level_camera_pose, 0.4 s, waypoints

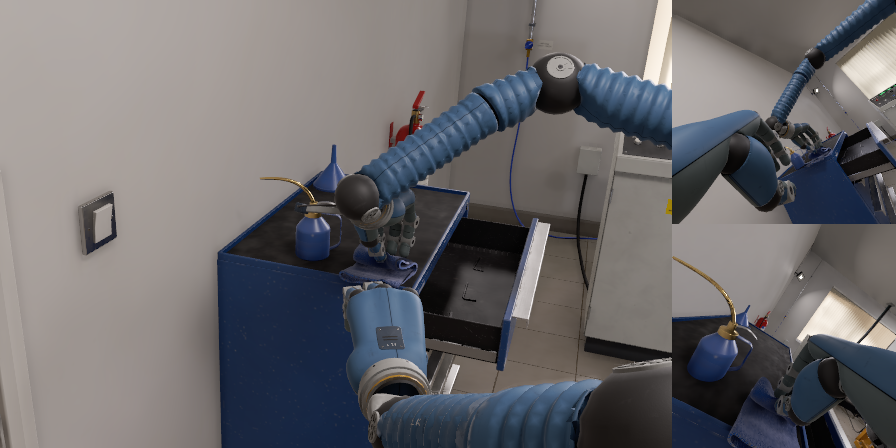R 124 635 1458, 15 92 37, 35 -40 85, 0, tips 26 60 198, 37 83 201, 7 82 198, -22 81 194. L 97 593 991, -7 64 77, 6 77 -63, 35, tips 26 -45 198, 37 -105 200, 7 -105 199, -22 -106 194. Camera 840, 1 37 93, 100 -4 0
R531659614515592537535460585000t500500500i500500500m500500500r500500500 L524648498493564577506577437035t500500500i500500500m500500500r500500500

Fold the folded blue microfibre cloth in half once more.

R531660615512593535536463586000t505532487i498478491m501493496 L524648498493564577506577436034
